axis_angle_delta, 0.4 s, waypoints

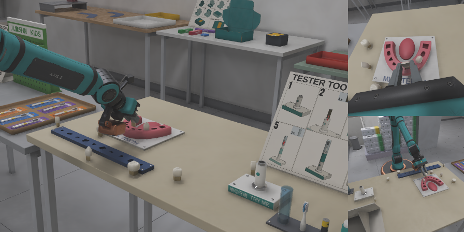R 753 261 877, 64 36 -68, 51 -86 2, 21. Camera 93 -993 1404, 52 78 -34, 84 -54 2

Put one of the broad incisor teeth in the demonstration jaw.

position: -0.1 0.1 -0.3; rotation: -0.41 0.64 0.65 0.8; gripper: 1.7
